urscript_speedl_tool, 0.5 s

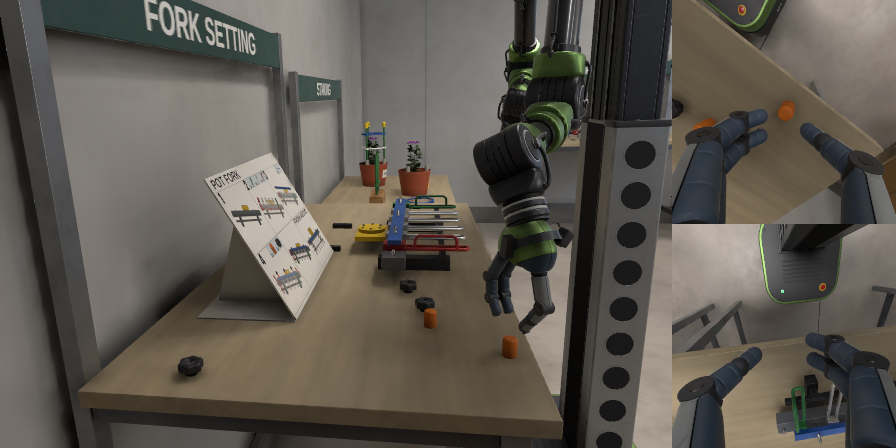R 487 264 1491, -12 99 -8, -15 -10 -98, 45, tips 0 -32 146, 12 30 147, -12 31 146. L 254 324 704, -7 99 16, 36 17 -92, 33, tips 0 26 145, 12 -25 147, -12 -25 146. Base. Camera 396, -1 24 97, 100 4 0

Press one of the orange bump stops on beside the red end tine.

speedl(in_tool([0.000, 0.000, 0.000, 0.00, 0.00, 0.00]), a=5) # right
rq_move(162) # right
set_thumb([0.000, 0.000, 0.000]) # right
set_index([0.000, 0.000, 0.000]) # right
set_middle([0.000, 0.000, 0.000]) # right
speedl(in_tool([0.002, 0.010, 0.077, 0.00, 0.00, 0.00]), a=5) # left
rq_move(183) # left
set_thumb([0.000, 0.000, 0.000]) # left
set_index([0.000, -0.002, 0.000]) # left
set_middle([0.000, -0.003, 0.002]) # left
set_base([0.000, 0.000, 0.000])
